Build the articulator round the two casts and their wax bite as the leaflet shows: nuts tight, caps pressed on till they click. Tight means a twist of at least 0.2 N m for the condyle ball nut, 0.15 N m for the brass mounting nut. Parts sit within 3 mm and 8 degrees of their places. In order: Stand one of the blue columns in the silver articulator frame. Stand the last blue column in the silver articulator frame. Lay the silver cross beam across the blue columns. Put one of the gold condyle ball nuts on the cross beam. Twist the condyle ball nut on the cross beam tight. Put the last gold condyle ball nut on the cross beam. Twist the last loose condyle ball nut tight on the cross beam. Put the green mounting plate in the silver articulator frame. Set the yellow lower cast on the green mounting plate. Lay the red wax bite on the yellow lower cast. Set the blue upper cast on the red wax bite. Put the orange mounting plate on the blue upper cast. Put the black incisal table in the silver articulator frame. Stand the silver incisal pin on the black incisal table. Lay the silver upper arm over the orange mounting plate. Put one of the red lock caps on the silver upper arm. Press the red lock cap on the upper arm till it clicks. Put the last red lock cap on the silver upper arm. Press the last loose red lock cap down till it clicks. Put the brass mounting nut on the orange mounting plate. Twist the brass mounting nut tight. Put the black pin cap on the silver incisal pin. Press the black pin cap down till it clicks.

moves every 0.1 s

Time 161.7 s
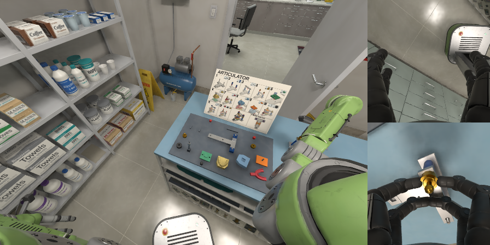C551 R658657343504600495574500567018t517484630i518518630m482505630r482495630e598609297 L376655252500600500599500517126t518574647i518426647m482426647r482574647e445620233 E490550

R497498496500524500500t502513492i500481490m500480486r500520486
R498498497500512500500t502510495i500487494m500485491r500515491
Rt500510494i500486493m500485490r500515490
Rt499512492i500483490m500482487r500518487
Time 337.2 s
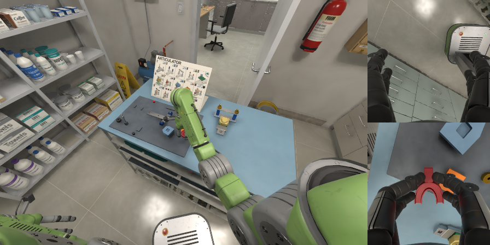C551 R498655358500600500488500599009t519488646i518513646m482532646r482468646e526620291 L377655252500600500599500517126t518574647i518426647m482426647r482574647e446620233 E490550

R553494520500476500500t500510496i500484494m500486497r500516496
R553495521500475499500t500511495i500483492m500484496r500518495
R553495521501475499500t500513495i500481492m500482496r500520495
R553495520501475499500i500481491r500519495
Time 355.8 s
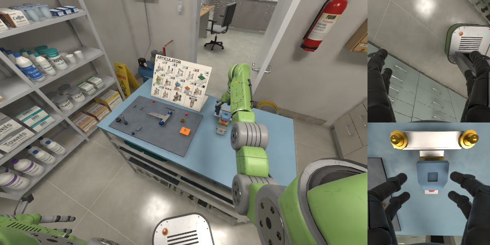C551 R558644386501600502593500462068t518458646i518542646m482542646r482458646e551596310 L376654251500600500599500517126t518574647i518426647m482426647r482574647e446619233 E490550

R462494474
R456505472
R453510473
R451511478498501501500
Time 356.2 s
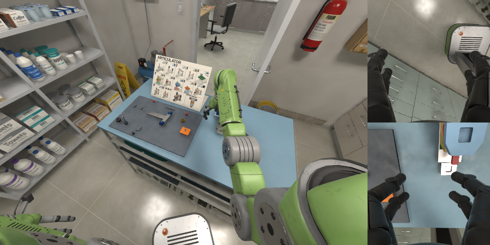C551 R539646375501600502592500461072t518456646i518544646m482544646r482456646e543601300 L376654251500600500599500517126t518574647i518426647m482426647r482574647e446619233 E490550

R450512483
R449512488
R449512492
R449512495
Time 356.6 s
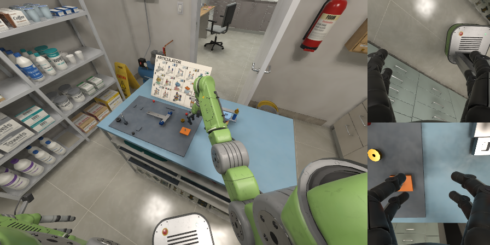C551 R517652371501600500592500461072t518456646i518544646m482544646r482456646e535605297 L376654252500600500599500517126t518574647i518426647m482426647r482574647e446619233 E490550

R450511498500501501500
R456509500
R468506501
R482503500
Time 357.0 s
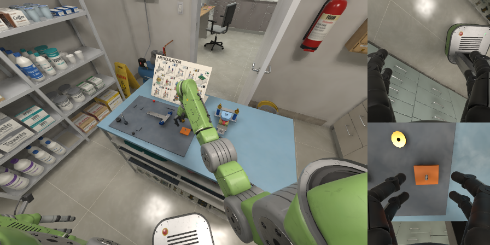C551 R500655371500600500592500460072t518456646i518544646m482544646r482456646e527607300 L377654251500600500599500517126t518574647i518426647m482426647r482574647e446619233 E490550

R493501499
hold
R502499499
hold
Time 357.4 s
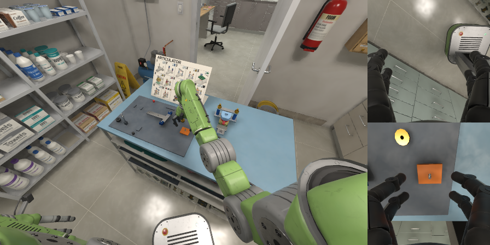C551 R499655371500600500592500460072t518456646i518544646m482544646r482456646e526607300 L376654251500600500599500517126t518574647i518426647m482426647r482574647e446619233 E490550

hold
hold
R501500500
hold
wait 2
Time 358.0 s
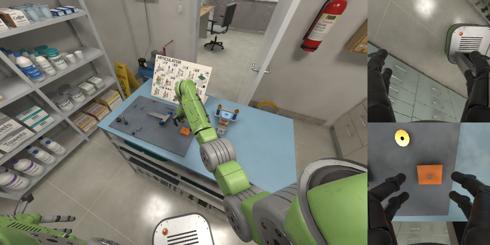C551 R499656371500600500592500460072t518456646i518544646m482544646r482456646e526607300 L376654251500600500599500517126t518574647i518426647m482426647r482574647e446619233 E490550

R502507498
R502515497
R502519497
R501518498500500500500
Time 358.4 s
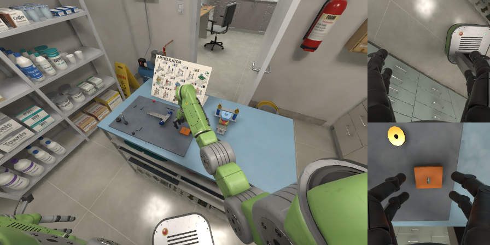C551 R500662371500600500592500460072t518456646i518544646m482544646r482456646e526610299 L376654251500600500599500517126t518574647i518426647m482426647r482574647e446619233 E490550

R501516498
R501513498
R501512499
R501510499
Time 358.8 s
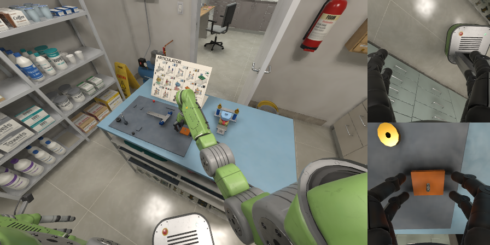C551 R500668371500600500592500460072t518456646i518544646m482544646r482456646e526613299 L376654251500600500599500517126t518574647i518426647m482426647r482574647e446619233 E490550

R500506499
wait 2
Rt500503500i500497500m500497500r500503500
Rt500505500i500495500m500494500r500505500
Rt500505500
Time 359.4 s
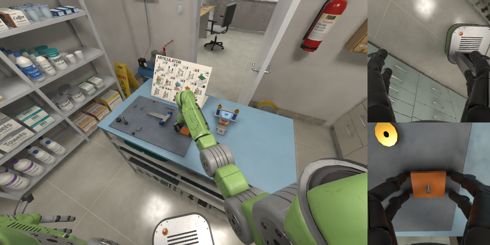C551 R500669371500600500592500460068t518458646i518542646m482542646r482458646e526614298 L376654251500600500599500517126t518574647i518426647m482426647r482574647e446619233 E490550

Rt500505500i500495500m500495500r500505500
Rt500505500i500495500m500495500r500505500
Rt500505500i500495500m500495500r500505500
Rt500504500i500495500r500505500
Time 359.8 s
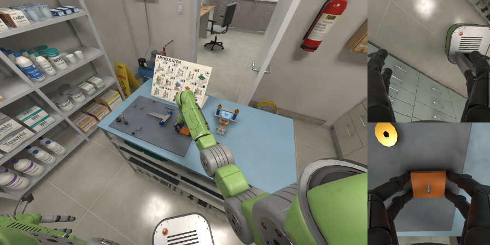C551 R500669371500600500592500460056t518464646i518536646m482536646r482464646e526614298 L376654251500600500599500517126t518574647i518426647m482426647r482574647e446619233 E490550

Rt500505500i500495500m500495500r500505500
Rt500500501i500499500m500500501r500500501
Rt500512498i500482497m500482497r500518497
Rt500525492i500465488m500465488r500535488
R501500499t500534487i500453479m500453479r500547479
hold
Rr500545480
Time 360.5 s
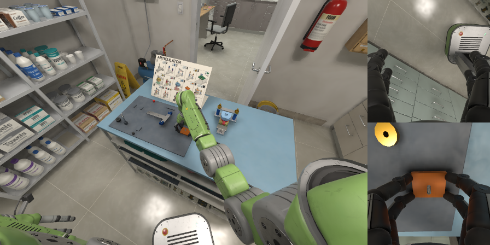C551 R500669371500600500592500460049t518468646i518533646m482533646r482468646e527614298 L376654251500600500599500517126t518574647i518426647m482426647r482574647e446619233 E490550

hold
R501499499
R501495499
R501490499
R501483499
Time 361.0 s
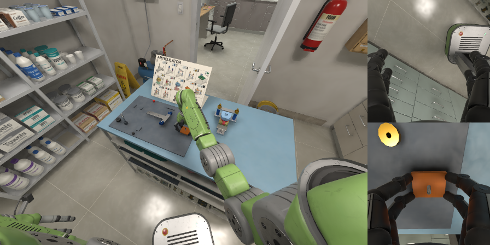C551 R500667371500600500592500460049t518468646i518533646m482533646r482468646e527613298 L376654251500600500599500517126t518574647i518426647m482426647r482574647e446619233 E490550

R501478499
R501478499
R500481499
R500489499
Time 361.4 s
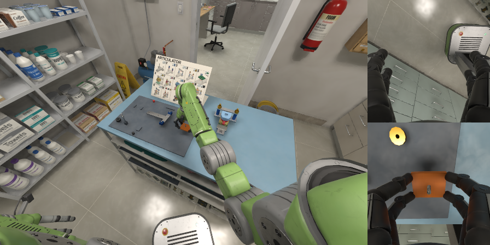C551 R500658371500600500592500460049t518468646i518533646m482533646r482468646e526609299 L376654251500600500599500517126t518574647i518426647m482426647r482574647e446619233 E490550

hold
hold
hold
R508491501
R517483504
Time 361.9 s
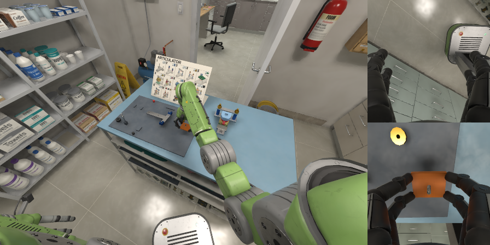C551 R501657371500600500592500460049t518468646i518533646m482533646r482468646e527608299 L376654251500600500599500517126t518574647i518426647m482426647r482574647e446619233 E490550

R533482508
R546484512
R553485514499499500500
R554486514
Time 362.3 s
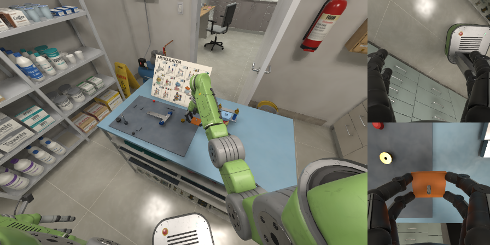C551 R518650376500600500592500460049t518468646i518533646m482533646r482468646e534603302 L376654251500600500599500517126t518574647i518426647m482426647r482574647e446619233 E490550

R554488514
R554487514
R554487514501499499500
R553487514
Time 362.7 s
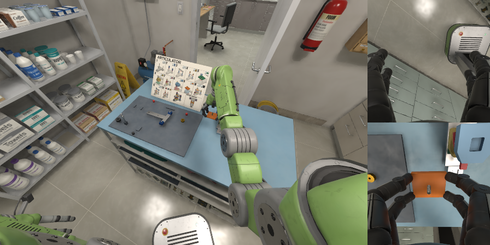C551 R542645382500600499592500461049t518468646i518533646m482533646r482468646e543597307 L376654251500600500599500517126t518574647i518426647m482426647r482574647e446619233 E490550

R552490513
R549494512
R533503508
R516510504
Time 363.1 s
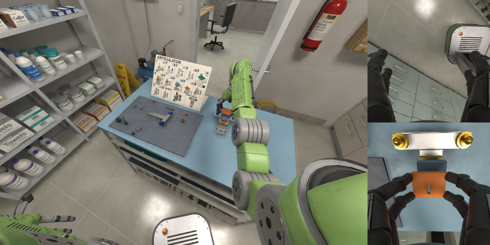C551 R561643388500600499592500461049t518468646i518533646m482533646r482468646e552593312 L376654251500600500599500517126t518574647i518426647m482426647r482574647e446619233 E490550

R505509500
hold
hold
hold
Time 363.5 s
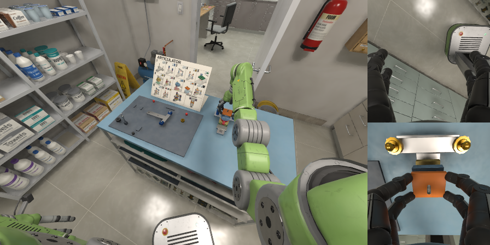C551 R562645388500600500592500461049t518468646i518533646m482533646r482468646e552595312 L376654251500600500599500517126t518574647i518426647m482426647r482574647e446619233 E490550

hold
hold
hold
R499499499
hold
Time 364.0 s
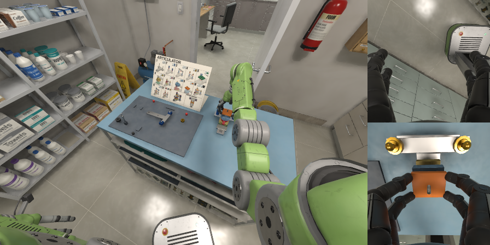C551 R562645388500600500592500461049t518468646i518533646m482533646r482468646e552595312 L376654251500600500599500517126t518574647i518426647m482426647r482574647e446619233 E490550

hold
hold
R499502498500499500500
R499504497
R499503497500499500500
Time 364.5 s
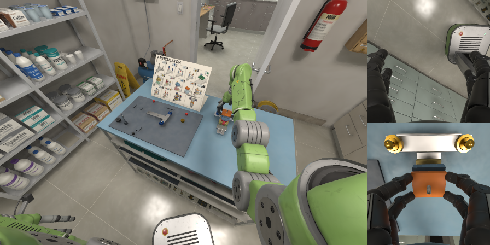C551 R562647388500600500593500462049t518468646i518533646m482533646r482468646e552595312 L376654251500600500599500517126t518574647i518426647m482426647r482574647e446619233 E490550

R500500498
hold
hold
R501501499
R501504499501500501500
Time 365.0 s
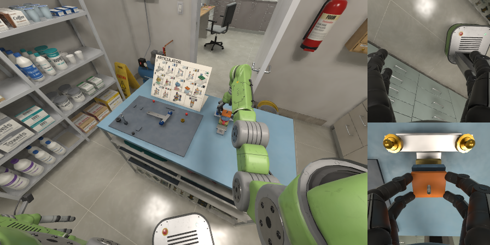C551 R562647388500600500593500463049t518468646i518533646m482533646r482468646e552596312 L376654251500600500599500517126t518574647i518426647m482426647r482574647e446619233 E490550

R500505499
R500505499
R500503499
hold
hold
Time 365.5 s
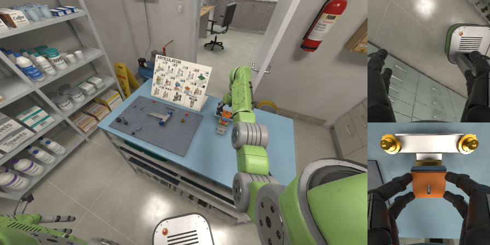C551 R562649388499600501593501463049t518468646i518533646m482533646r482468646e552597312 L376654251500600500599500517126t518574647i518426647m482426647r482574647e446619233 E490550

Rt500517495i500475493m500475493r500524493
Rt500500501i500499500m500499500r500501500
Rt500499500i500501500m500501500r500499500
Rt500499500i500501500m500501500r500499500
Rt500499499i500501500m500501500r500499500
Rt500498500i500502500m500502500r500498500
Rt500493500i500506500m500506500r500493500
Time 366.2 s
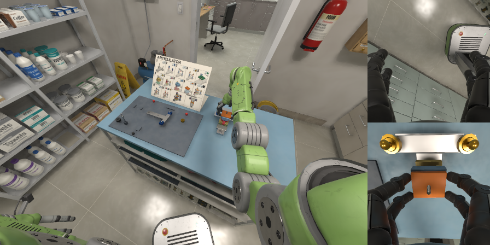C551 R562649388499600500593501463055t518465646i518536646m482536646r482464646e552597312 L376654251500600500599500517126t518574647i518426647m482426647r482574647e446619233 E490550

Ri500506500m500506500
Rt500496500i500504500r500496500
Rm500502500
R500495498
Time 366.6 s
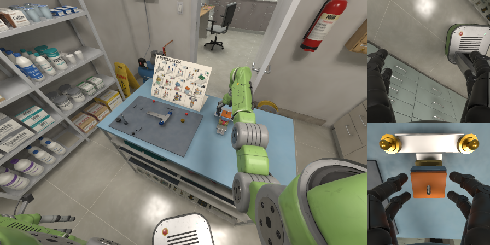C551 R562649388499600501593501463066t518459646i518541646m482541646r482459646e552598311 L376654251500600500599500517126t518574647i518426647m482426647r482574647e446619233 E490550

R500489499
R500480499
R500472499
R500472498
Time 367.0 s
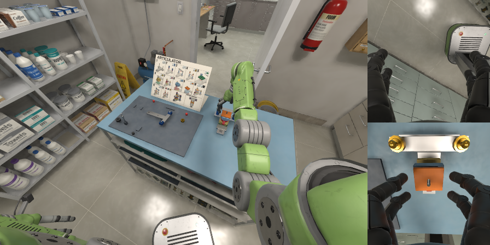C551 R562642388499600501593501463066t518459646i518541646m482541646r482459646e552593312 L376654251500600500599500517126t518574647i518426647m482426647r482574647e446619233 E490550

R500477498
R500485499
hold
hold
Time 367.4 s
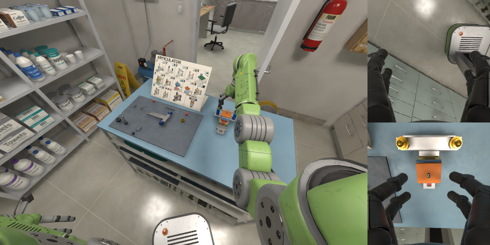C551 R562635388499600501593501463066t518459646i518541646m482541646r482459646e553589312 L376654251500600500599500517126t518574647i518426647m482426647r482574647e446619233 E490550

hold
Rt500498501i500502501m500502501r500498501
Rt500490502i500510502m500510502r500490502
Rt500478502i500521502m500521502r500479502
Rt500474501i500528500m500528500r500472500
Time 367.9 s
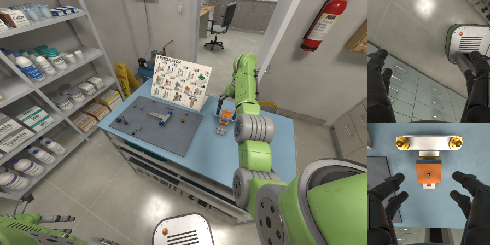C551 R562635388499600501593501463085t518449648i518550648m482550648r482450648e552589312 L376654251500600500599500517126t518574647i518426647m482426647r482574647e446619233 E490550

Rt500476498i500524498m500524498r500476498
Rt500487498
Rt500494499
hold
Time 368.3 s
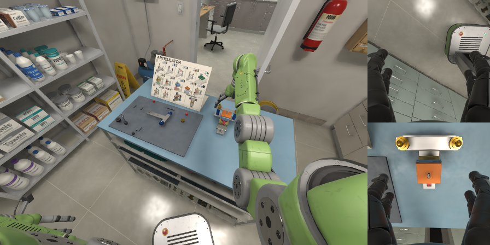C551 R562635388499600501593501463126t518426647i518573647m482573647r482427647e552589312 L376654251500600500599500517126t518574647i518426647m482426647r482574647e446619233 E490550

hold
B501502500
B505507500
B512515500
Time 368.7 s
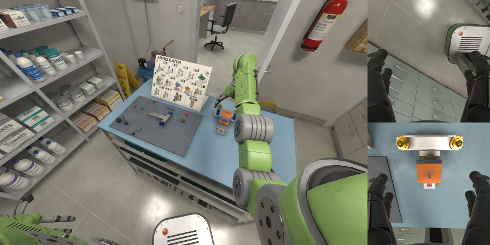C551 R562635388499600501593501463126t518426647i518574647m482574646r482427647e551589313 L376654252500600500598500517126t518574647i518426647m482426647r482574647e445619233 E490550

B518524500
B524532499
B529539499
B533545500
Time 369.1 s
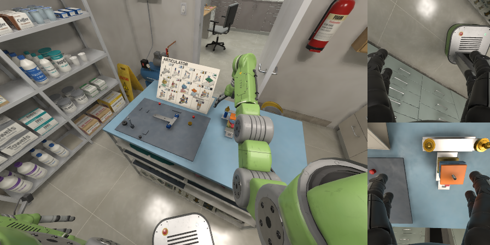C551 R561635388499600501593501463126t518426647i518574647m482574646r482426647e551589313 L375654252500600500599500517126t518574647i518426647m482426647r482574647e444619234 E490550

B535549500
B538552500
B540554499
B540555499
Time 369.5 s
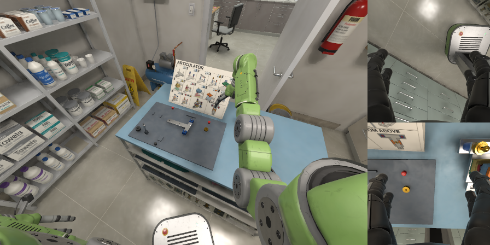C551 R562635388499600501593501463126t518426647i518574647m482574646r482426647e552589313 L376654252500600500599500517126t518574647i518426647m482426647r482574647e445619233 E490550

B540555500
B539553500
B536549500
B532544500
